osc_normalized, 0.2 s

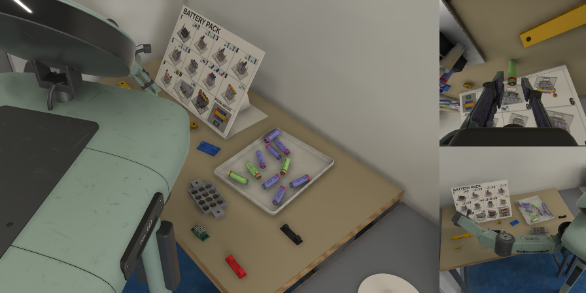R 851 186 73, 22 -45 -86, 89 45 -1, 34. Base. Camera -310 -371 925, 72 20 -67, 27 -96 0

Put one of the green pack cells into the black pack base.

[0.009, -0.014, 0.003, 0.311, 0.160, 0.001, 0.43, 0.000, 0.000, 0.000]
